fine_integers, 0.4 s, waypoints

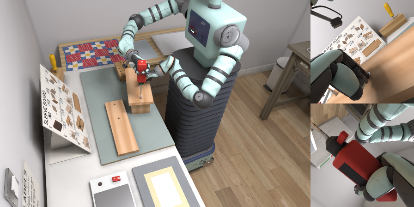R 456 149 1164, 46 89 -8, -89 46 1, 16, tips 8 27 101, 15 68 108, 2 44 101. L 402 22 988, 37 -13 -92, -92 6 -38, 0, tips 18 -37 68, 14 -42 105, 6 -36 63. Base. Camera 802 979 1867, -33 -63 -70, -91 42 5
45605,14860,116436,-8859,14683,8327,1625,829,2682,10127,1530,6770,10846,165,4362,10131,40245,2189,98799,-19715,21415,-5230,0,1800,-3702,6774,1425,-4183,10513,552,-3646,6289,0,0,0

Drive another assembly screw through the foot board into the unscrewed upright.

45977,14876,115444,-8616,14677,8214,115,1834,6466,7873,1626,4548,10558,467,3410,9648,40353,2282,97100,-19869,21576,-4922,0,1797,-3709,6773,1616,-3059,10049,554,-3644,6279,-6,1,1
